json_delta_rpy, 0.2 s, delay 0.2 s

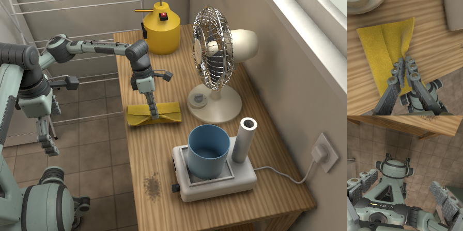R 400 -76 1064, 0 0 -100, 0 -100 0, 116. L 672 116 849, 13 -28 -95, -10 -96 26, 3. Camera 601 -577 1678, 13 62 -77, 98 -20 0

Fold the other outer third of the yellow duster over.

{"right": {"position": {"x": 0.0, "y": 0.1, "z": 0.0}}, "left": {"position": {"x": 2.4, "y": 21.4, "z": -3.2}, "rotation": {"roll": -0.8, "pitch": 0.1, "yaw": 0.0}, "grip": 0.00}}
